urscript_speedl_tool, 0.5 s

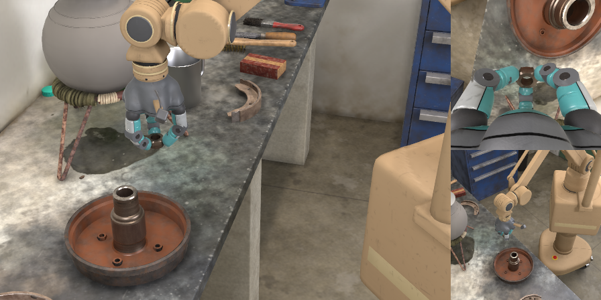R -132 652 1051, 1 100 -1, -96 1 28, 25, tips 0 -22 119, 21 12 119, -19 11 120. Camera 838, -1 55 84, 100 1 0

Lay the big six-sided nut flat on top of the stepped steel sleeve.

speedl(in_tool([0.176, 0.039, 0.031, 0.00, 0.00, 0.00]), a=5)
rq_move(235)
set_thumb([0.000, 0.000, 0.000])
set_index([0.000, 0.000, 0.000])
set_middle([0.000, 0.000, 0.000])
